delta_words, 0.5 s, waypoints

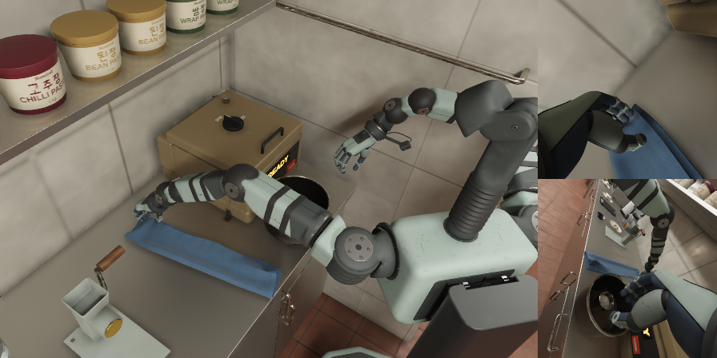R 267 812 870, -9 99 -4, -93 -10 -35, 28, tips 13 19 105, 17 60 105, 3 59 106, -10 60 102. L -321 1046 858, 0 100 0, 89 0 -46, 33, tips 13 -17 105, 18 -62 105, 3 -62 105, -11 -62 102. Camera 1086, 3 71 71, 100 -5 0

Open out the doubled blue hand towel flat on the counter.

R right 0 close 1t500500499i500501499m500500500r500500501 L right 57 up 34 near 41 cw 20t500500500i500500500m500500500r500500500
